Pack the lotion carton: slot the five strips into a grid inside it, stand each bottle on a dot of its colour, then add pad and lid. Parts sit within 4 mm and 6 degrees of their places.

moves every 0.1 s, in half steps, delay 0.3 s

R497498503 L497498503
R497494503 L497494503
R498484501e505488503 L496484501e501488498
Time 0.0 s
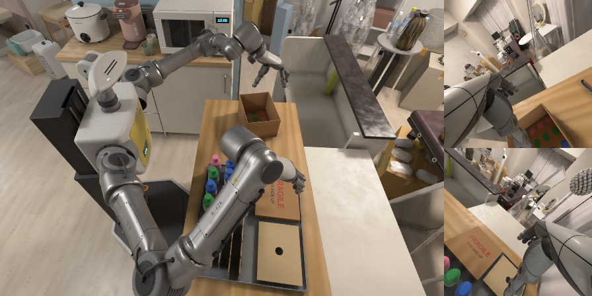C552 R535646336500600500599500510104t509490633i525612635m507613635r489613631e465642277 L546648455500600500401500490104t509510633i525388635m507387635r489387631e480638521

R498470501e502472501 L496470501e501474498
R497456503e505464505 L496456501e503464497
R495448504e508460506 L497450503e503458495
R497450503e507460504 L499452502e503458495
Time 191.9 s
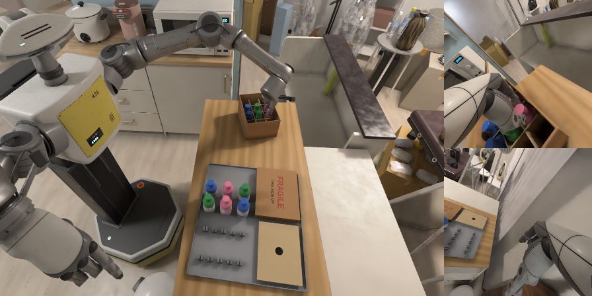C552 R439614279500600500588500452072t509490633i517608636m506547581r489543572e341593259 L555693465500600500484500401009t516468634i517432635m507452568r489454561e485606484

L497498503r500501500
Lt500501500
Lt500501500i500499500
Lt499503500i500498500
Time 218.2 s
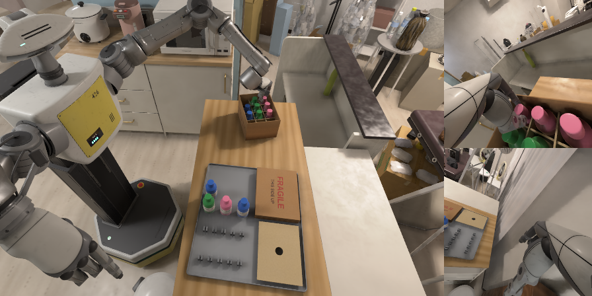C552 R439614279500600500588500452072t509490633i517608636m506547581r489543572e341594259 L551694490509599512441516420013t515471634i516431636m507452568r489453560e473597505

Li500497500
Lt500501500
hold
L498498501t500499500
hold
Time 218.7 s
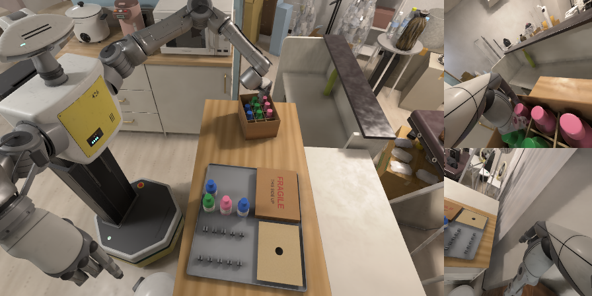C552 R439614279500600500588500452072t509490633i517608636m506547581r489543572e341594259 L551694490509599512441516420017t515473634i516429636m507452568r489453560e474597505

hold
L498484501
L498466499t500501500
L493440491t500504500i500494500m500501505r500502505
L485424477m500502508r500503507
L470446446499500504500m499501509r500503507
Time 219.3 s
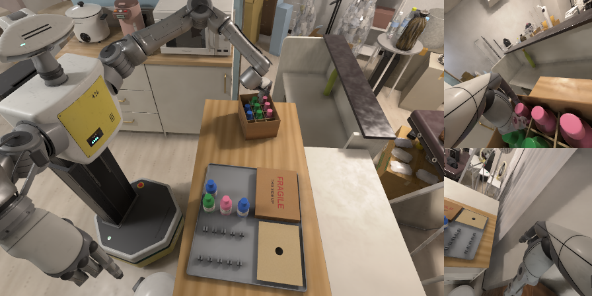C552 R439614279500600500588500452072t509490633i517608636m506547581r489543572e341594259 L551693490509599512441516420017t515473634i516427636m507452568r489453560e473597506

L457478415500500508500i500499500m499500507r500501506
L451498400500500508500
L450504398500500506500r500500503e529490440
L449506400500498506500m500500502e529490434
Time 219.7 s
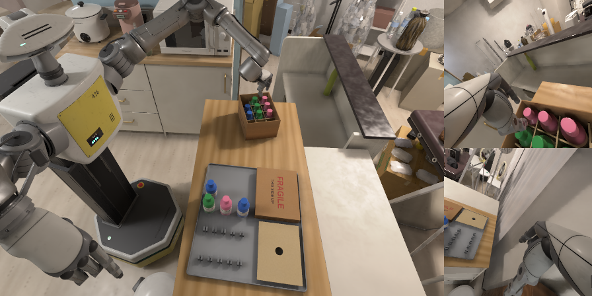C552 R439614279500600500588500452072t509490633i517608636m506547581r489543572e341594259 L547680484509599512441515420022t514476634i516422636m507454575r489456567e470590506

L447504401500498508500
L448504398500500508500
L448504398500500506500
L449506400500500506500
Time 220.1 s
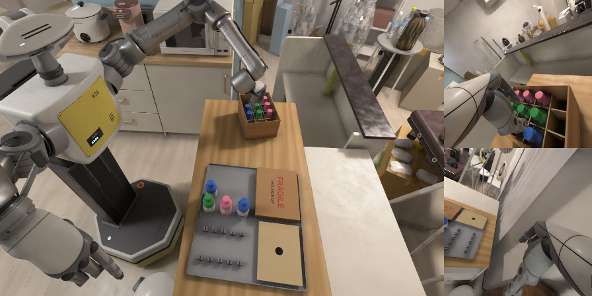C552 R440614278500600500588500452072t509490633i517608636m506547581r489543572e341594259 L538681464505599512441513420023t514477634i516422636m506453579r489456571e475588495

L449506402500500508500
L449504402498500509500
L449504402498500507500e515510415
L449504402500500506500e510508412
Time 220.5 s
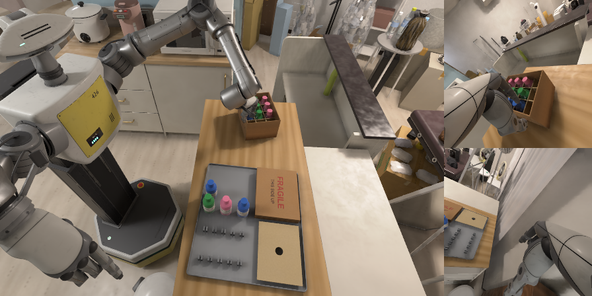C552 R439614278500600500588500452072t509490633i517608636m506547581r489543572e341594259 L525682440500599513440510420023t514477634i516422636m507454580r489456571e480588480

L449504402500500506500e508514412
L451504402498498507500e504516413
L450504404498498507500
L450504404498500507500
